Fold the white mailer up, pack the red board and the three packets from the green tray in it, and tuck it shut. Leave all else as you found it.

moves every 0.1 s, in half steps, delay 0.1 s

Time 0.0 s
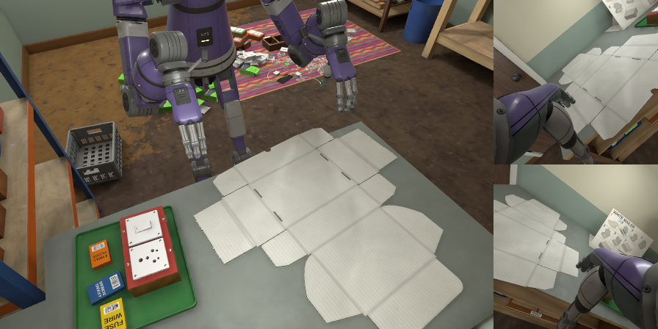C547 R462634398500600500532500405096t515488623i521606624m504606625r487607622e413641448 L557637443500600500469500595096t515512623i521394624m504394625r487393622e546640519

hold
R500490500e503494503 L500490500e510486509
R500472500497500499500e509478507 L500474500497500499500e525460520
R501458497e510462515 L502460499e533436530
R500460500e508456520 L500460500e530428531
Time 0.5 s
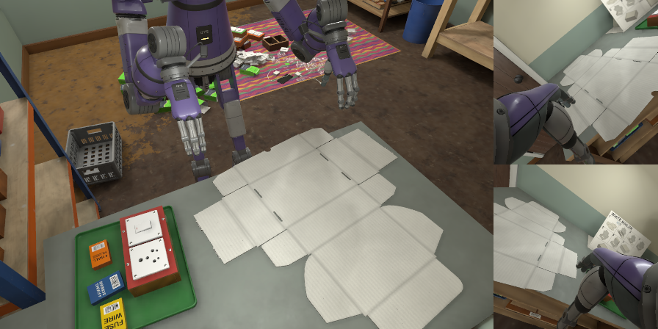C547 R462628398500600499532499405096t515488623i521606624m504606625r487607622e414637449 L557632443501600499469501595096t515512623i521394624m504394625r487393622e551633523

R501478502e507468523 L500476500e524440529
R498502501503500501500e505490519 L498500501503500501500e523462525
R500508500503500501500e506502509 Le514484514
hold
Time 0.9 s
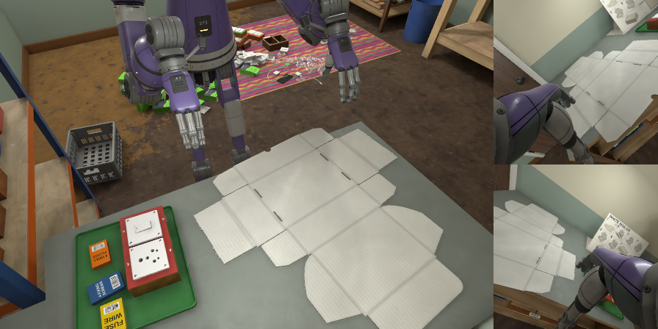C547 R462627398500600500532500405096t515488623i521606624m504606625r487607622e415633452 L557630443500600500468500595096t515512623i521394624m504394625r487393622e554624527

R500496500
L500498500
B501500501
R500500500 B508500508
B522500521
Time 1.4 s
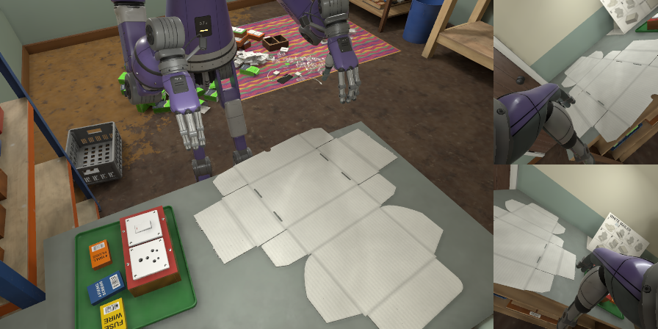C547 R462626398500600500532500405096t515488623i521606624m504606625r487607622e416633451 L557630443500600500468500595096t515512623i521394624m504394625r487393622e555624527

B538500536
B550500547
B556500554
B555501553
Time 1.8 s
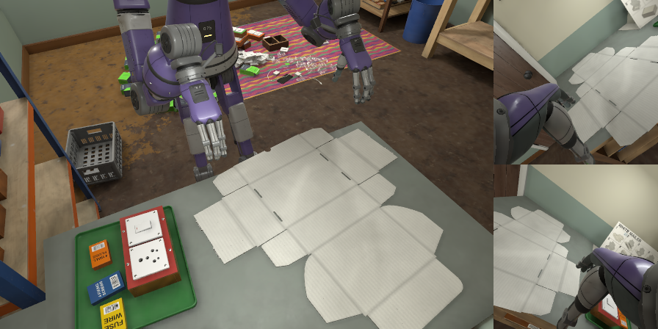C547 R478626386500600500541500409096t515488623i521606624m504606625r487607622e426633435 L568629440500600500459500591096t515512623i521394624m504394625r487393622e558624524

B551501549
B540501538
B526500526
L496498506500500500500 B511500512
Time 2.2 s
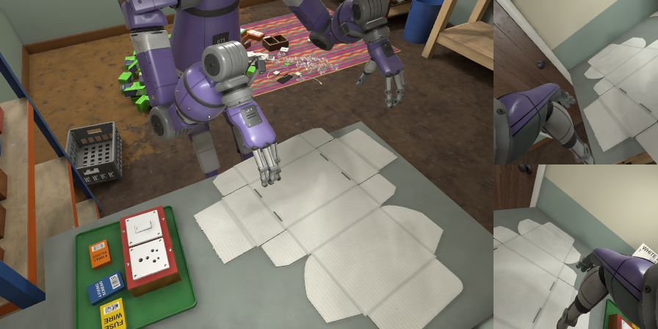C547 R506627368499600500554501416096t515488623i521606624m504606625r487607622e448633409 L587630436500600500446500584096t515512623i521394624m504394625r487393622e564624517

L496496506
L496496506
hold
hold
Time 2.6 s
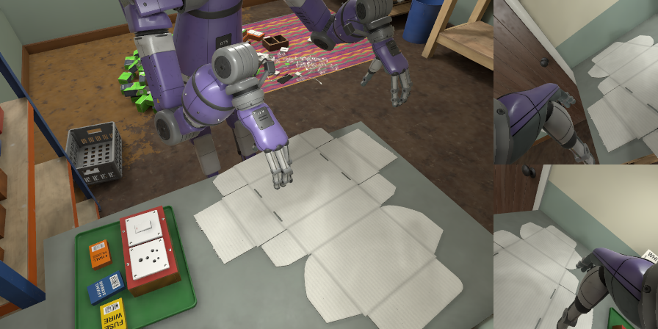C547 R507626369500600500555500416096t515488623i521606624m504606625r487607622e448633409 L588629437500600500445500584096t515512623i521394624m504394625r487393622e564624518

hold
hold
hold
Lm500501500
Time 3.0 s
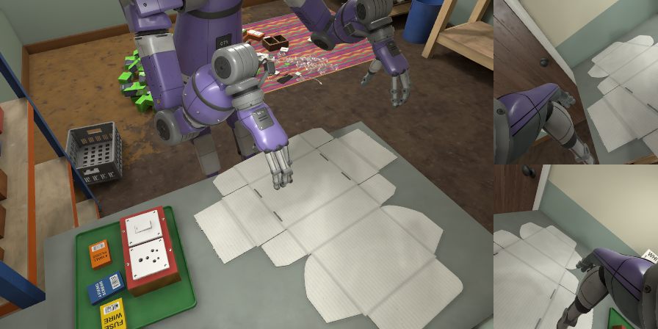C547 R508626368500600500555500416096t515488623i521606624m504606625r487607622e449633409 L588630437500600500445500584096t515512623i521394624m504394625r487393622e564624517

Li498500500m500515500r500508501
Li496500500m500547485r500538496
Li495500500m501556465r502563471
Li496500500m502544453r502555450
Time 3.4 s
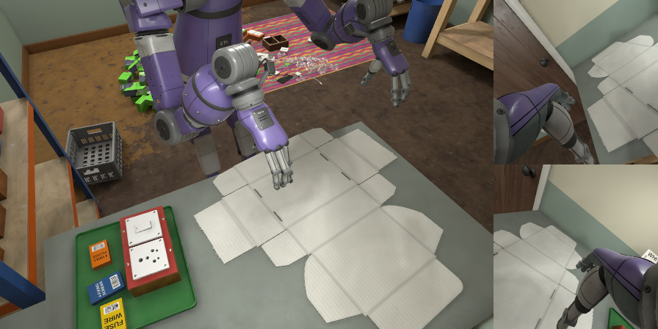C547 R508626368500600500555500416096t515488623i521606624m504606625r487607622e449633409 L588630437500600500445500584087t515512623i518395624m504425620r487417622e564624517

Lm502519463r503530453
Lr501506471
Lm501501494
Lr500499495
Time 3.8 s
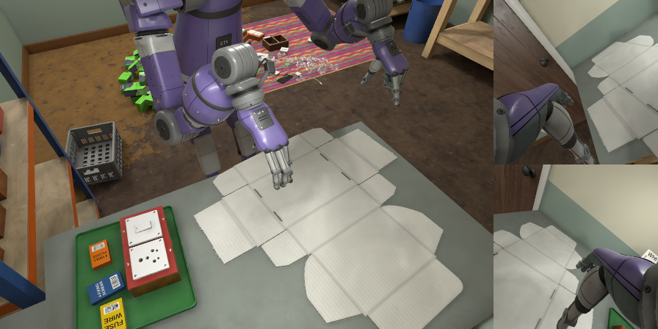C547 R508626368500600500555500416096t515488623i521606624m504606625r487607622e449633409 L588630437500600500445500584072t515512623i515395624m506456576r490460571e564624517

Rm500499500 Lm500500499
Ri498500500m500485500r500492501
Ri496500500m500453485r500462496
Ri495500500m501444465r502437471
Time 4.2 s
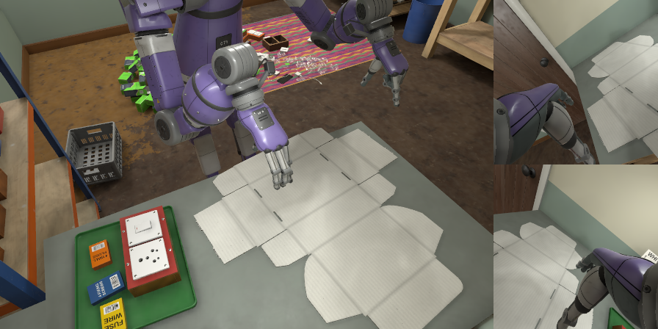C547 R508626368500600500555500416096t515488623i520606624m504598625r487602622e449633409 L588630437500600500445500584072t515512623i515395624m506456574r490459566e564624517

Ri496500500m502456453r502445450
Rm502481463r503470453
Rr501494471
Rm501499494
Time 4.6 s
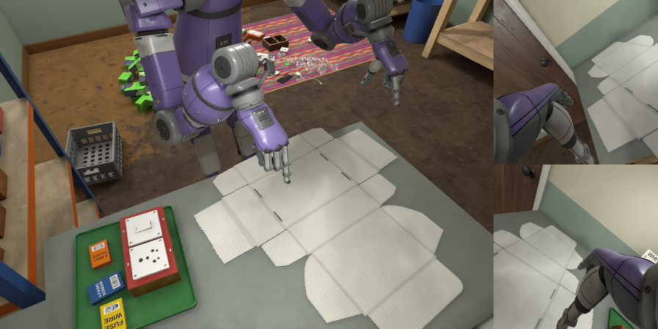C547 R508626368500600500555500416072t515488623i516605624m506544578r490540574e449633409 L588630437500600500445500584072t515512623i515395624m506456574r490459566e564624517

Rr500501495
R509508501500492500500t500505501i500490501m500500499e492500497 L478510494500504500500
R523524499500480500500t500511502i500484501e476498488 L440524483497510499500
R532538500500470500500t500511501i500484497e471498488 L409536471495516498500
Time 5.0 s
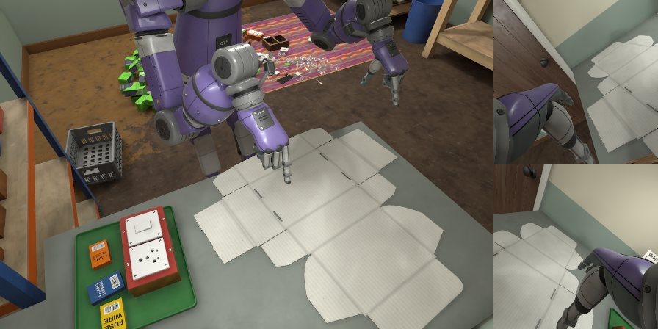C547 R508627368500600500557500418070t515489623i515603624m506544575r490540567e448633409 L586630436500600500446500584072t515512623i515395624m506456574r490459566e563624517

R534542499500466500500t500511500i500487489e478500494 L399536467493516498500
R536542499500466500500t500510495i501488483 L399534467493516498500
R539542500501466497500t500511488 L397534467493518498500
R537542502501468497500t500512483 L400534470495516498500
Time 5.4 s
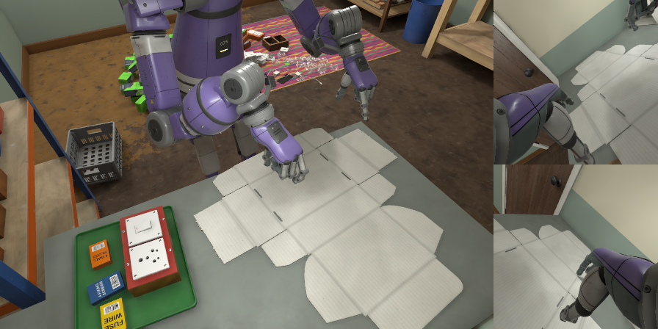C547 R517637368499600500576501436041t515505623i516579612m506544574r490540566e444632407 L563639428502600495458505590072t515512623i515395624m506456574r490459566e552632517

R536544503499468498500t500507489i500499498 L400536470495516498500
R535542501499466498500t500505493 L403536472493518498500
R535544501500466500500t500501501i500498500 L403538472493518498500
R535542501500468500500t500504500i500495499m500500498r500500498 L405538473494516500500
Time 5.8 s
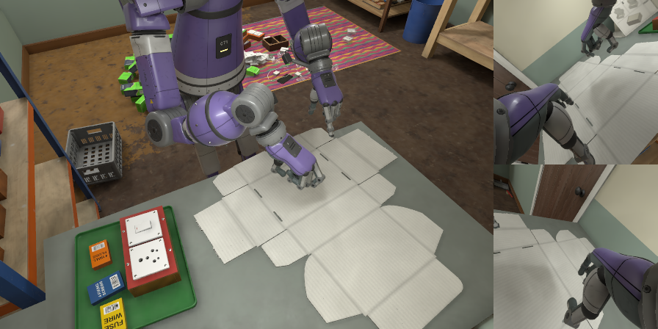C547 R524646368499600500590501456030t516515608i516577607m506544574r490540566e444632406 L542646422503600490469510595072t515512623i515395624m506456574r490459566e542637515

R536542503499466498500t500500499i500499500m500499500r500500499 L400540470494516500500
R535540501499466498500t500501497i499502500r500500501 L401538468495518498500
R535542501499466498500m500500501r500500501 L401538468495518498500
R527532502501476497500i500502500 L426528475496512500500
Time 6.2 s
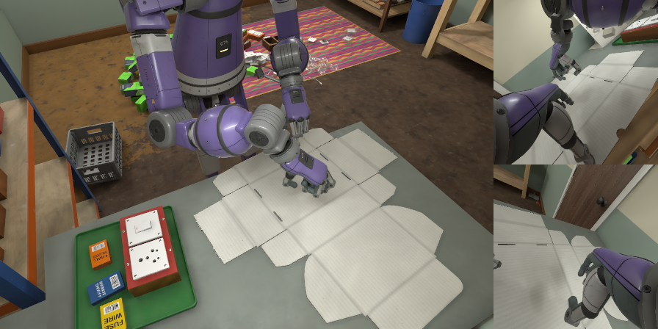C547 R532655369499600499598501480028t516517607i516576607m506543574r490540566e447630403 L521655415503599487482514597072t515512623i515395624m506456574r490459566e530640512

R513516501502488499500 L461514488496506500500
hold
hold
hold
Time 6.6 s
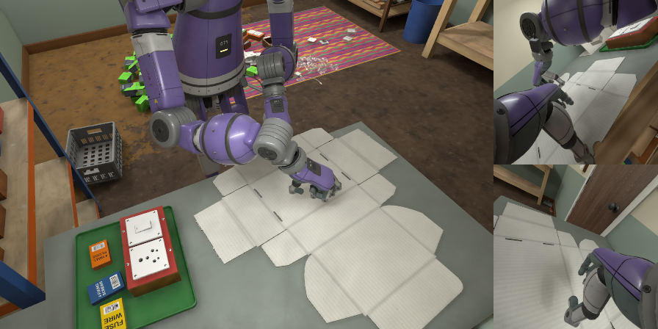C547 R535658369500600500599500489029t516517607i516578607m506544574r490540566e448629403 L513657413503599484486516598072t515512623i515395624m506456574r490459566e527641512

R500500500
L500506500
L503528501
L503548503
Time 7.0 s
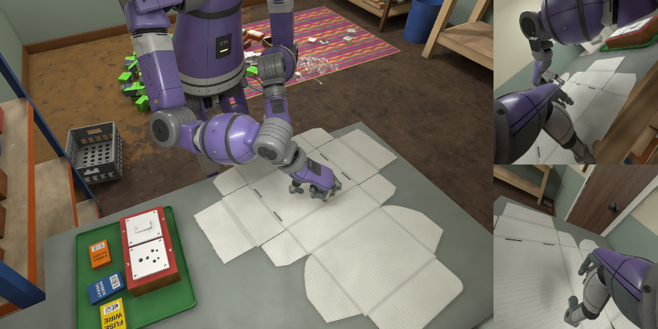C547 R535658369500600500599500488029t516517607i516578607m506544574r490540566e448629403 L513660413503599484486516598072t515512623i515395624m506456574r490459566e527641513

L504536499
L506514493
L511502485
L513498480
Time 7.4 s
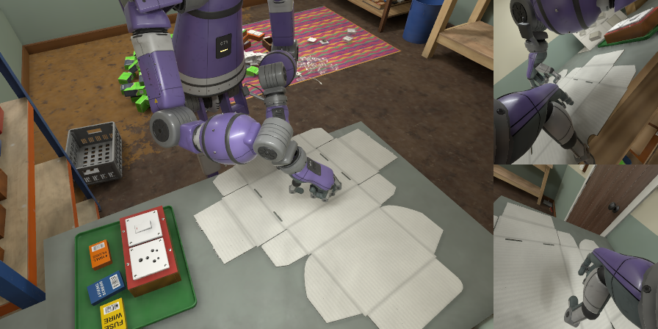C547 R535658369500600500599500488029t516517607i516578607m506544574r490540566e448629403 L515665412502599484486516598072t515512623i515395624m506456574r490459566e528640514

L515496477
L513498478
L513498478
L512498482
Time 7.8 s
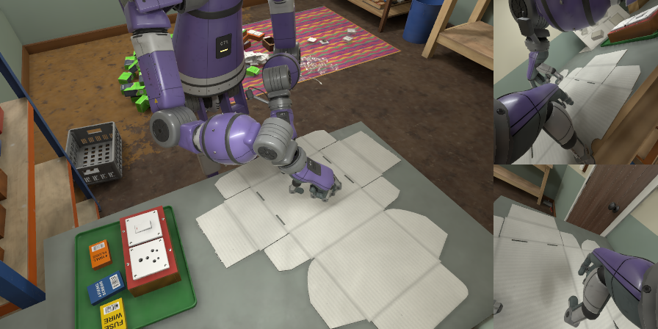C547 R535658369500600500599500488029t516517607i516578607m506544574r490540566e448629403 L518664407502599484485516598073t515513623i515395624m506456574r490459566e530641509

L511500483
L509498486t500498501
L506486493
L501476502
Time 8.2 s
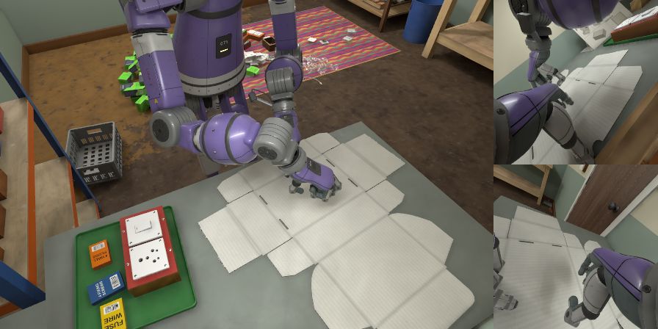C547 R535658369500600500599500488029t516517607i516578607m506544574r490540566e448629403 L519664404502599484485516598073t515513623i515395624m506456574r490459566e531641506

L498480505
Lt500501500
hold
hold
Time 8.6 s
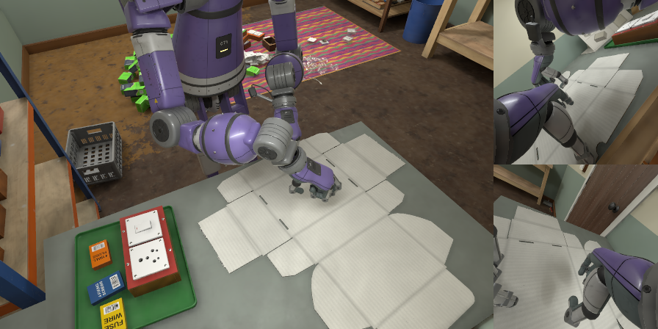C547 R535658369500600500599500488029t516517607i516578607m506544574r490540566e448629403 L519660405502599484486516598071t515512623i515395624m506456574r490459566e531641505

L500502511t500499500i500505501
L500504522t500494501i500512501
L501506525t500488501i500516498
L503506525t500486501i500514494
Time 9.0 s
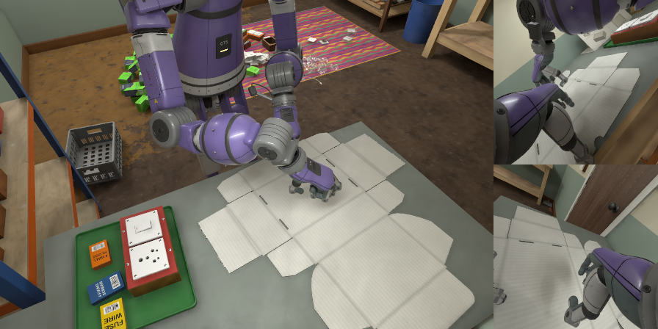C547 R535658369500600500599500488029t516517607i516578607m506544574r490540566e448629403 L519661408502599484486516598060t516506624i515407625m506456574r490459566e531641509

L504504526t500487496i500513486
L503502525t499488489i500511485
L500502515t500488483i500504492
L500502504t500492487i500502495
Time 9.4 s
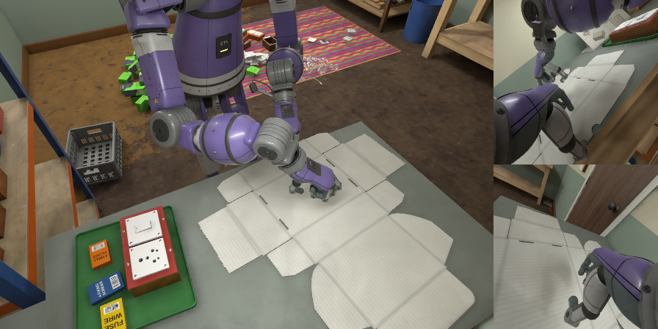C547 R535658369500600500599500488029t516517607i516578607m506544574r490540566e448629403 L520662413502599484486516598035t516489615i516422609m506456574r490459566e532640515

Lt500496492
Lt499499500i500502499
R496502495500498500500 L495500498t500499499i500501500
R473516474500484500500 L464504486
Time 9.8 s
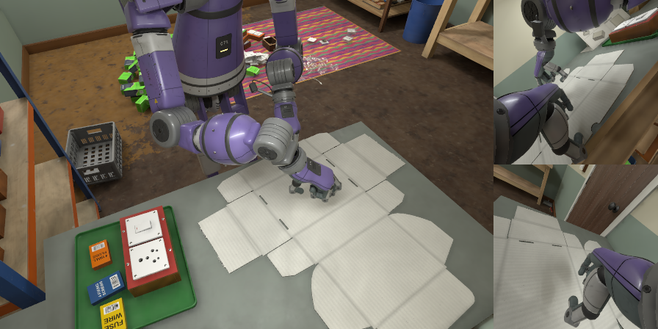C547 R534658369500600500599500489029t516517607i516578607m506544574r490540566e448629402 L519662413502599484486516598031t515485609i516423608m506456574r490459566e531640514

R447530448500470500500 L433510472500502500500e456514466
R434538431500466500500 L416510462e464512452
R434538431500466500500 L417510459e486508441
R460536458500478500500 L439518466e504504449
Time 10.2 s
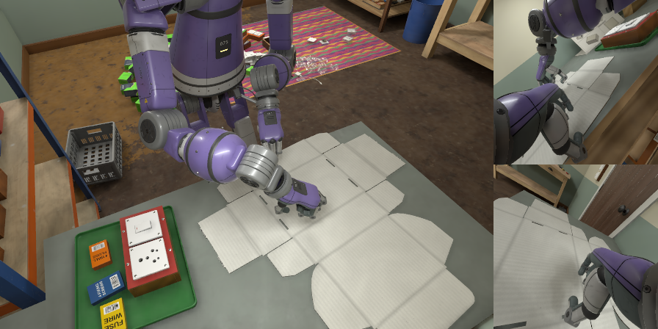C547 R522665356500600500599501512029t516517607i516578607m506544574r490540566e442625395 L503664406502599484486516598030t516484607i516423608m506456574r490459566e525642505

R489536487 L466530479e502502471
R500534500 L485530489
R500530500 L495524493
R498526501 L505516490
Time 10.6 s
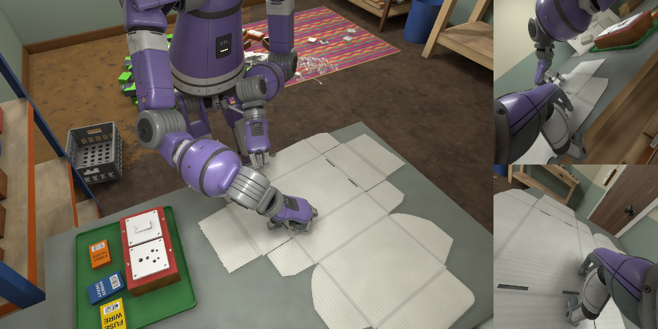C547 R521670354500600499599500516029t516517606i516578607m506544574r490540566e442624395 L499669403502599484486516598030t516484607i516423608m506456574r490459566e525642501

L511508483
Rt501498501i500499501 L515508479t501500500
R498526501 L513506480
Rt500498501i499499502 L512502487500500500500
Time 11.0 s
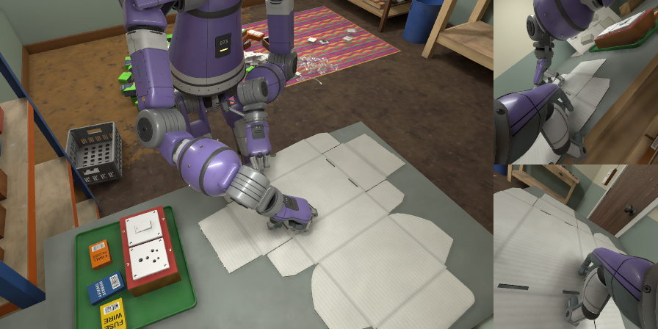C547 R521670354500600499599500515028t516517606i516578607m506544574r490540566e442624395 L500669400502599485486515598030t516484607i516423608m506456574r490459566e525642498

L508496493
L506488493
L506478493t498498499
L507468491493500498500
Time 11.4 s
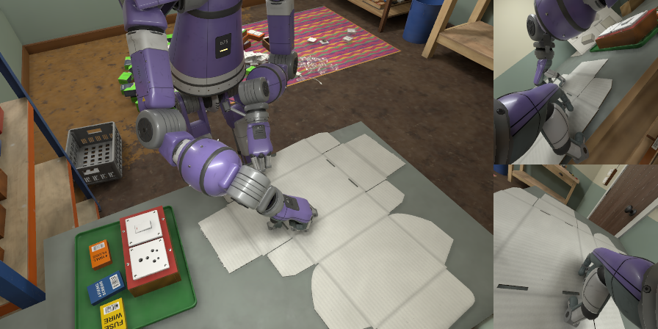C547 R521670354500600499599500516029t516517607i516577607m506544574r490540566e443624395 L500667400502599485486515598031t518485608i516423608m506456574r490459566e525642498

L507462491487500499500
Rt500498501 L510458487480500497500t497497498
L512458487475500497500t499499500
Ri499501502 L515460483473500496500t500501500
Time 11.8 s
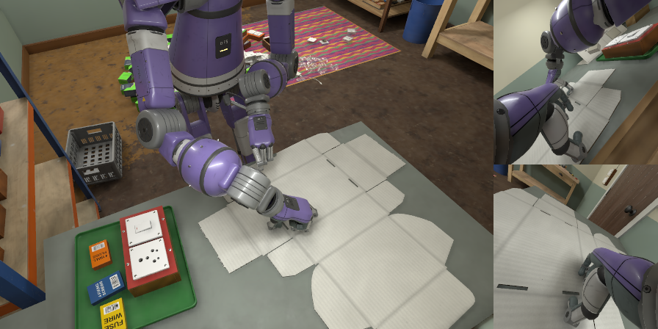C547 R521670354500600499599500516029t516517607i516577607m506544574r490540566e443624395 L502659397504596472487529595028t515482606i516423608m506456574r490459566e526642500

L519462477473500496500
R496528501 L521470472477500496500t501501500
L522476468481500497500e519496495
Ri499502502 L522484463491500499500e522496474
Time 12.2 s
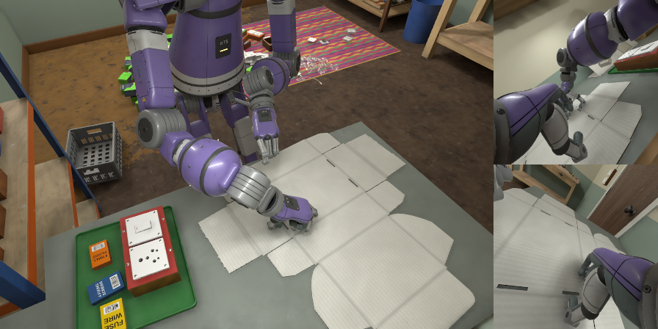C547 R521670354500600499599500516029t516516607i516577607m506544574r490540566e443624395 L505652393506590457488544589029t516483607i516423608m506456574r490459566e528642501

L526492462503500501500e521498460
L536502471513500501500e523496461
L547510484516500502500e523494476
L564516505517500504500e537490502
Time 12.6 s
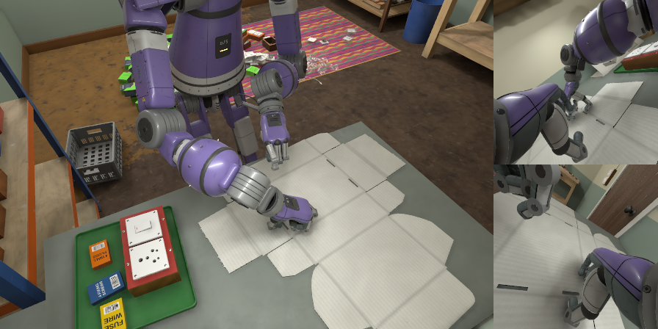C547 R521670354500600499599500516029t516516607i516576607m506544574r490540566e443624395 L513652386506592461487539591029t516483607i516423608m506456574r490459566e534641494

Ri499503502 L580518524516500502500
L586510528513500501500
L584504523514500503500
Rt500499500 L584502512516500502500
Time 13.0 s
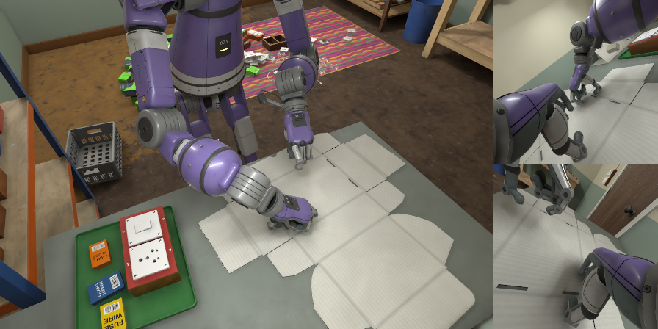C547 R521670354500600499599500516029t516516607i516577607m506544574r490540566e443624395 L530654393504596471487529595029t516483607i516423608m506456574r490459566e547637498

L580502501516500502500
Ri499504502 L572512491516500502500
L562520484516500502500
L537522485512500502500
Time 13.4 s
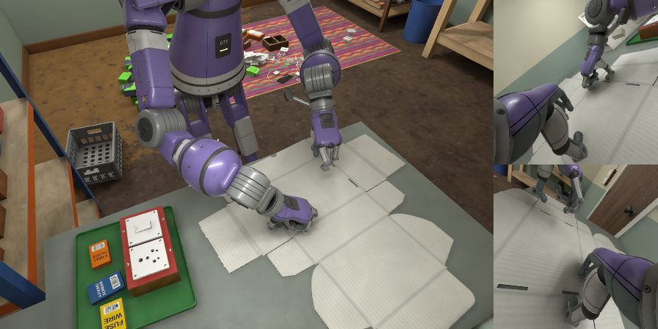C547 R521670354500600499599500516029t516517607i516577607m506544574r490540566e443624395 L544656393502598481487519597029t516483607i516423608m506456574r490459566e555633497

L515520490
Ri499504502 L505520491
L505518491
Rt500498501 L503512492
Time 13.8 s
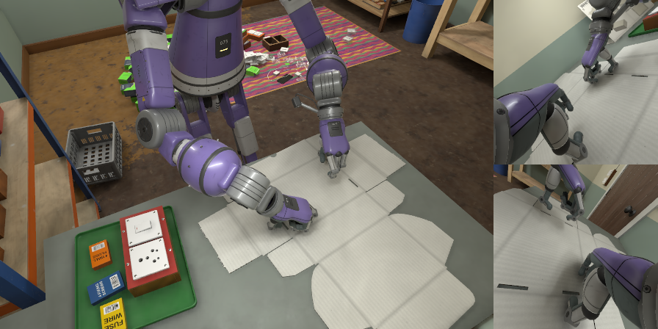C547 R521670354500600499599500516029t516517606i516577607m506544574r490540566e442624395 L548660391502599485486515598029t516483607i516423608m506456574r490459566e557632494

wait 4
Rt500497501i499505503
L503502497
L502504495
hold
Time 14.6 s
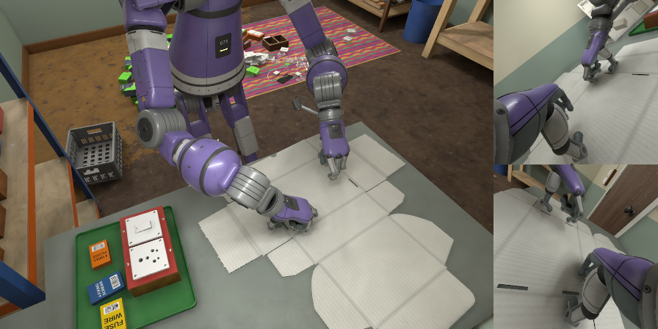C547 R521670354500600499599500516029t516517607i516577607m506544574r490540566e442624395 L548661390502599484486516598029t516483607i516423608m506456574r490459566e557632494

hold
hold
L461502509
L420504521
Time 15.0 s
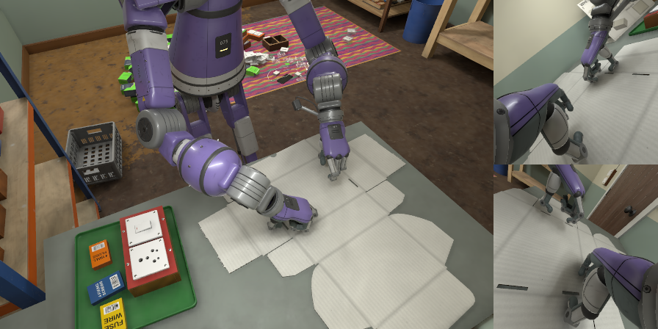C547 R521670354500600499599500516029t516516607i516577607m506544574r490540566e442624395 L545661391502599484486516598029t516483607i516423608m506456574r490459566e555633494

Ri498506502 L401506526
L401504526
L400504524e445524509
L400504524
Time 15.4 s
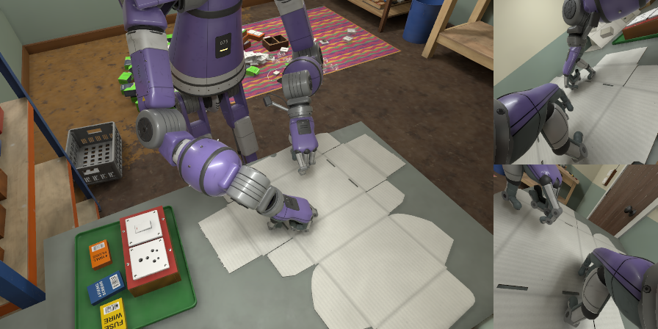C547 R521670354500600499599500516029t516516607i516577607m506544574r490540566e443624395 L523662397502599484486516598029t516483607i516423608m506456574r490459566e543638497

L402504524
Ri499506502 L407504521
Rt500497500 L425520517
L449534512
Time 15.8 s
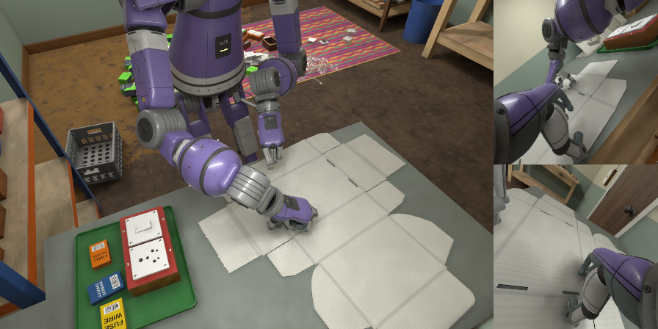C547 R521670354500600499599500516029t516517607i516577607m506544574r490540566e443624395 L504663402502599484486516598029t516483607i516423608m506456574r490459566e530642499

L474528506
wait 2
Ri498506503
L501504497
L501510497
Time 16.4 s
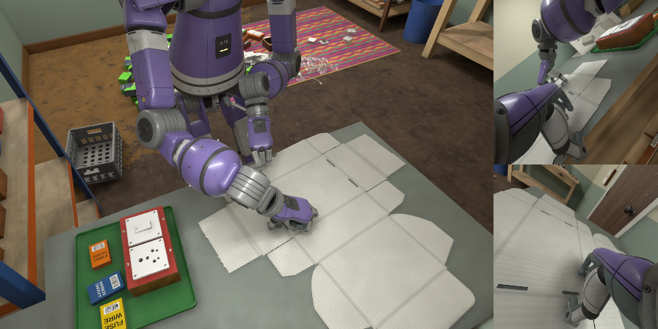C547 R521670354500600499599500516029t516516607i516577607m506544574r490540566e442624395 L501667403502599484486516598029t516483607i516423608m506456574r490459566e528642501

L499516498
L501518497
L503520497
L508512493
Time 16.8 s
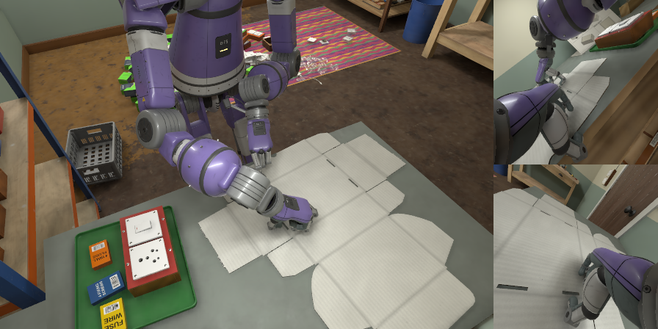C547 R521670354500600499599500516029t516516607i516577607m506544574r490540566e442624395 L501670403502599484486516598029t516483607i516423608m506456574r490459566e528642501

L511510489
Rt500497501 L511508485
L511508483
L511510483t499500500
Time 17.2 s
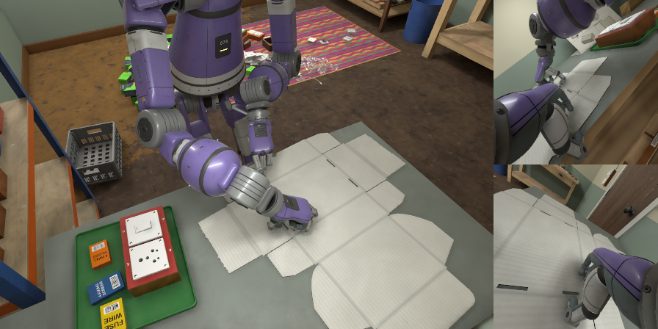C547 R521670354500600499599500515029t516517607i516577607m506544574r490540566e442624395 L501669402502599485486515598029t517483607i516423608m506456574r490459566e528642500

L511508485
L512504487
L511500489
L507492491t497498499e511498496
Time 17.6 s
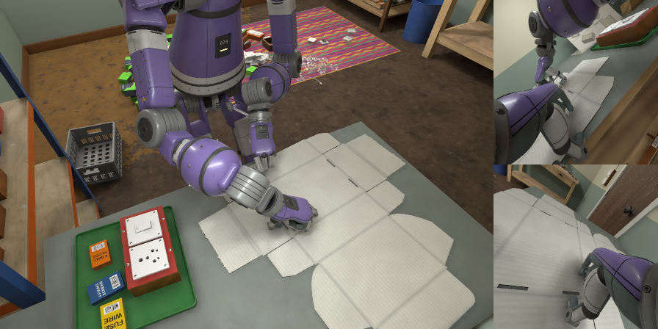C547 R521670354501600499599500515029t516517607i516578608m506544574r490540566e442624395 L502669401502599485486515598032t518486607i516423608m506456574r490459566e529642498

L505484491t496497499
L506486493t496496498
Ri499506502
Lt497495498
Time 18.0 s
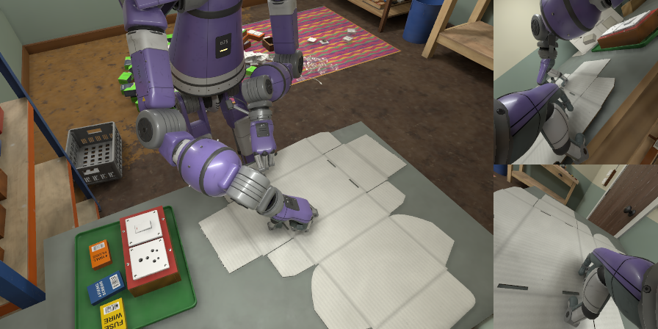C547 R521670354501600499599500515029t516517607i516578608m506544574r490540566e442624395 L503667400502599485486515598032t517486608i516423608m506456574r490459566e530642498

Ri499505502
L505496491t497495497
Rt500496500 L506484489493500498500
L508470486487500499500t496495497
Ri499504502 L511462483482500498500t496495497
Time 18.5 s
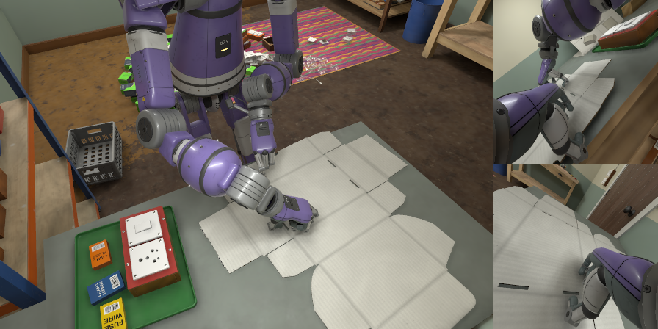C547 R521670354501600499599500515029t515517607i516579608m506544574r490540566e443624395 L503666400502599483486517598031t517485608i516423608m506456574r490459566e530642498

Rt501495500 L513458480477500496500
Ri499503502 L514462482475502497500t500500499
L514462482473502496500t502503501
Ri499503502 L519468477474500495500t503504501
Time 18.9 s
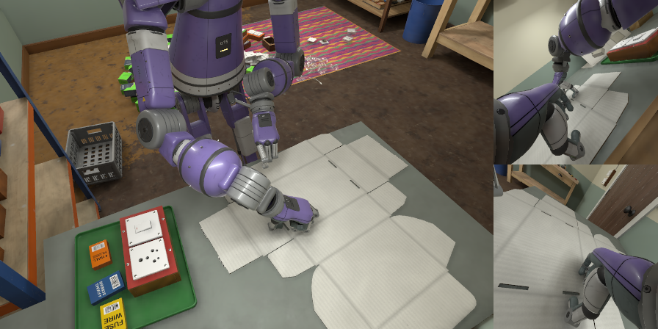C547 R521670354501600499599500515029t515517607i516579608m506544574r490540566e443624395 L505657397504595468487532594026t513480605i516423608m506456574r490459566e531641500

L521476472480500497500t502503501
L525484464
Ri499502502 L526492462503500501500
L534502467512500502500
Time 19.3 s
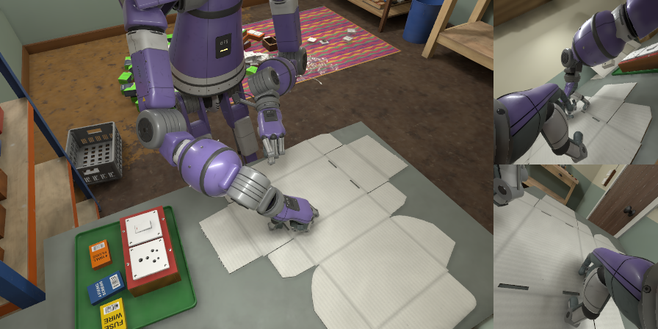C547 R521670354501600499599500515030t515517607i516579608m506544574r490540566e443624395 L509651391506589455488546588029t516483607i516423608m506456574r490459566e534641500

R493528505 L547510482516500502500
Rt502496500 L565514502518500502500e557482491
Ri499502502 L578512519516500502500e567478512
L585508525514500503500e568474520
